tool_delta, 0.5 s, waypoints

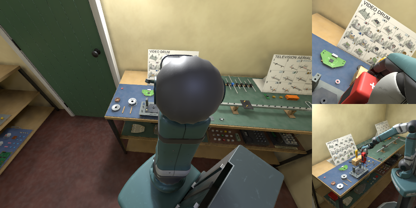R 28 522 556, -17 98 2, 25 2 97, 37, tips 15 19 124, 21 70 125, 4 73 125. Base. Head -43 49. Camera 735, 0 75 66, 100 0 0

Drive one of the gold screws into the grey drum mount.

R500500507500500500484t506528491i499483495m500492498 B500500500
